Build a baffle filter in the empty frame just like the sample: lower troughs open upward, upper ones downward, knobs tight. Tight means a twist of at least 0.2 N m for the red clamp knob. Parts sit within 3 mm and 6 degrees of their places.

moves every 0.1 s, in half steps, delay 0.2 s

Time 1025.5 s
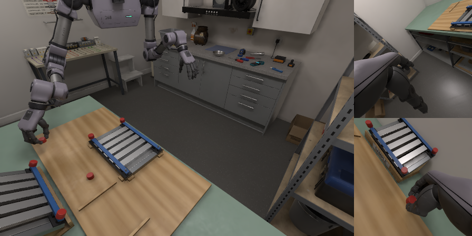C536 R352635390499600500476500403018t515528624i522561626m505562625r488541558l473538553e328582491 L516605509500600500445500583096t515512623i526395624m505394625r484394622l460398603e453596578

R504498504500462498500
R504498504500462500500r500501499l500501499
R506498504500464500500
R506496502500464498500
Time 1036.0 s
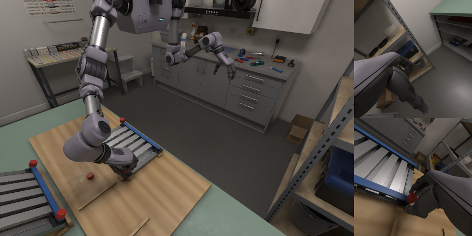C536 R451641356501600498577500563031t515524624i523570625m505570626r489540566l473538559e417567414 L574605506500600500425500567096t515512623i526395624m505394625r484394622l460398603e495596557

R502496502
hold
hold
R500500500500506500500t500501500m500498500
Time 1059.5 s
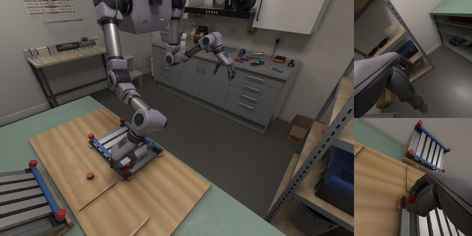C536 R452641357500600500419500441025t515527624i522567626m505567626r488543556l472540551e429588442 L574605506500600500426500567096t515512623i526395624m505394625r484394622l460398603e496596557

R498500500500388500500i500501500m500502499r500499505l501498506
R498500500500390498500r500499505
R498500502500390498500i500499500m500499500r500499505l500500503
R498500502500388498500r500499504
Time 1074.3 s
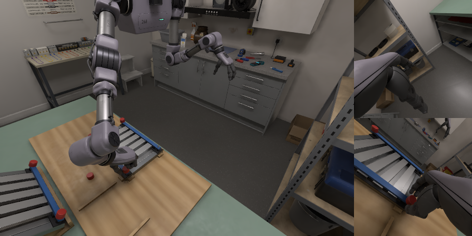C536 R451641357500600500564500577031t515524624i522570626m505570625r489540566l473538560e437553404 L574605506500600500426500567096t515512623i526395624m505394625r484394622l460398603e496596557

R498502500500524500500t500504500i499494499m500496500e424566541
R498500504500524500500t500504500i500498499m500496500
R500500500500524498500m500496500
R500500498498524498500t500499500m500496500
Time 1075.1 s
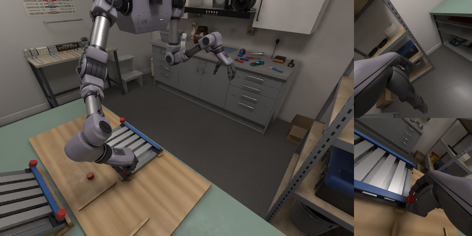C536 R451642357499600500587501550019t515530624i522564625m505563625r489540565l473538559e415568415 L574605506500600500426500567096t515512623i526395624m505394625r484394622l460398603e496596557

R498500498498564500500i499486495m500488495r500500497l500500498
R498500498500594500500t503525490i499485495r500500497l500500498
R498500500500602498500t503526490i499484495m500487495r500500497l500500498
R498500500498594498500t503528489m500486494r500501497l500500498
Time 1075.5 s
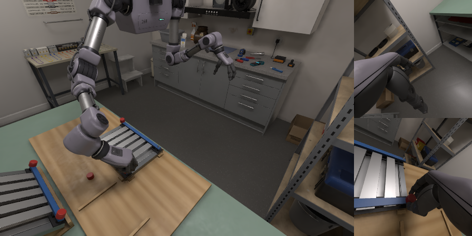C536 R451642357499600500599501516017t515531624i522564625m505562625r489540562l473538556e404570420 L574605506500600500426500567096t515512623i526395624m505394625r484394622l460398603e496596557

R500500502498594498500m500487494r500501497l500501498
R500500502498594498500l500501498
R500500500498594500500r500501498l500501498
R502500500498596500500
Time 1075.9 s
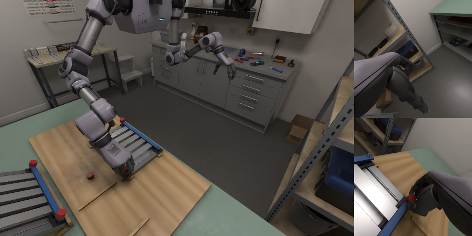C536 R451642357500600501579500439017t514531624i522564625m505563625r488541558l473539553e387575436 L574605506500600500426500567096t515512623i526395624m505394625r484394622l460398603e496596557

R502500500498600500500
R500500500500606502500t505528489i499484494m500486494r500501499l500501499
R500500500500610502500
R502500500500610504500
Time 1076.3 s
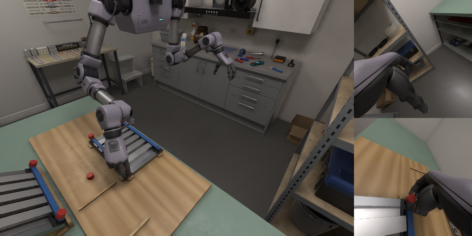C536 R451642357501600501516500401017t514531624i522564625m505563625r488542556l472539552e398585447 L574605506500600500426500567096t515512623i526395624m505394625r484394622l460398603e495596557

R502500500500610504500
R502500500500614504500
R502498500500608502500
R500498502502578502500
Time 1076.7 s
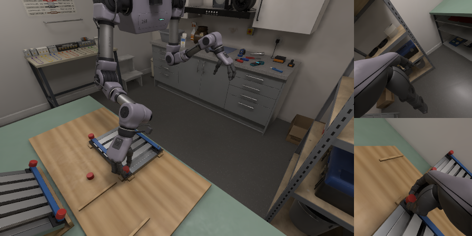C536 R452642357502600499438500421017t514531624i522563625m505562625r488543556l472540551e421589446 L574605506500600500425500567096t515512623i526395624m505394625r484394622l460398603e495596557

R500498502502544504500
R500498504502520504500t509529488
hold
hold
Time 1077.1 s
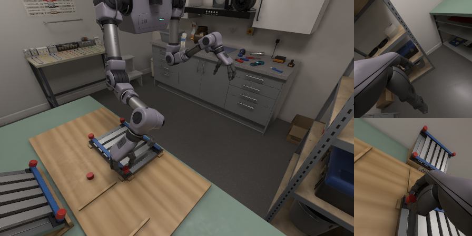C536 R452642357500600499413500451017t512531624i522564625m505562625r488543556l472540551e432587441 L574605506500600500426500567096t515512623i526395624m505394625r484394622l460398603e495596557

R500498500502506500500
R502498500502528500500
R502498500500550500500
R502498500500556500500t510528488i499484494m500488494
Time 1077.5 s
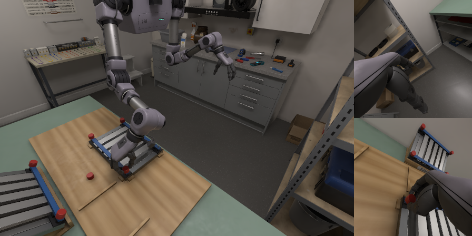C536 R452642357500600500409500458016t512531624i522564625m505561625r488543556l472540551e434586439 L574605507500600500426500567096t515512623i526395624m505394625r484394622l460398603e495596557

R502498500500548500500
R500498500500528500500
hold
R500498500502504500500
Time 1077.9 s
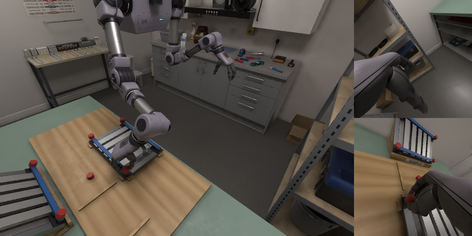C536 R452642357500600499401500489016t512532624i522564625m505562625r488543556l472540551e441581433 L574605506500600500426500567096t515512623i526395624m505394625r484394622l460398603e495596557

Rt512529488
hold
R500498500500500500500t509522492i499487496m500491496
R500498500500498500500t503508498i500495499m500497499
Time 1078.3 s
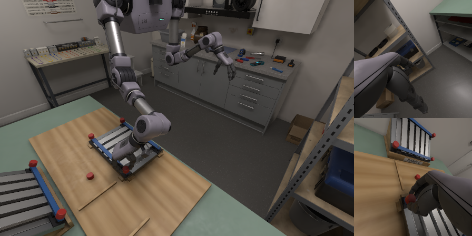C536 R452642357500600500400500490016t513531624i522564625m505561625r488543556l472540551e441581432 L574605506500600500426500567096t515512623i526395624m505394625r484394622l460398603e495596557

R500498498500494500500t499500500i500501500m500501500
R500500500500490500500t500499500
R500500500500488500500i500501500
R500500500500486500500t501500500m500501500
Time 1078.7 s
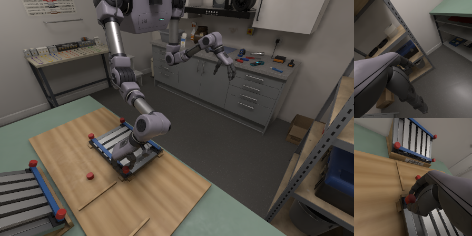C536 R452642357500600500401500486020t511530624i522565625m505563625r488543556l472540551e441581433 L574605506500600500426500567096t515512623i526395624m505394625r484394622l460398603e495596557

R502496500500484500500t500498500i500503500m500503500
R500478500t501493500i501507500m500508500r500499503l500499502
R496462500500494500500t502490500i501510500m500511500r500499505l500498505
R480470498500486500500i501507500m500508500r500499505l501498505
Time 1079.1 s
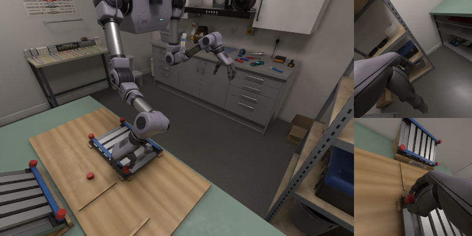C536 R452641357500600500403500476024t512528624i522568625m505565625r488543556l472540551e439583435 L574605506500600500426500567096t515512623i526395624m505394625r484394622l460398603e496596557

R462488500500476500500t502496500i500502500r500499506l500499505
R450496500500470500500r500499505l500500504
R446498498500466500500r500499504
R444500498500464500500
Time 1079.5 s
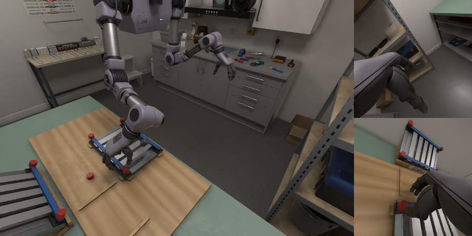C536 R446635357500600500407500464041t514519624i523576625m505575625r489541563l473538557e431585437 L574605506500600500426500567096t515512623i526395624m505394625r484394622l460398603e496596557

R446502500500464500500
R448500500500466500500
R448500498500466498500
R446500498500466498500
